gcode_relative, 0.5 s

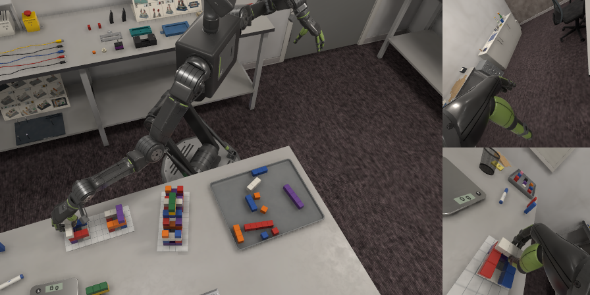R -191 -814 77, -1 -2 -100, -70 -72 2, 19, tips 15 30 124, 23 65 125, 5 64 125, -10 43 56, -22 41 51. L 367 343 367, 0 0 -100, -100 0 0, 96, tips 15 12 123, 21 -106 124, 4 -106 125, -13 -107 122, -28 -104 102. Base. Camera 542 -1142 1469, -21 55 -81, 90 42 6

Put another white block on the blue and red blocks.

T1 G91 G1 X0.0 Y0.0 Z0.0 A0.0 B0.0 C0.0 S34.3
T1 M100 (thumb) -2.4 -30.0 8.0
T1 M100 (index) 1.5 18.9 3.8
T1 M100 (middle) 0.7 18.4 5.2
T1 M100 (ring) 0.2 -0.8 3.1
T1 M100 (little) 0.1 -2.0 2.0
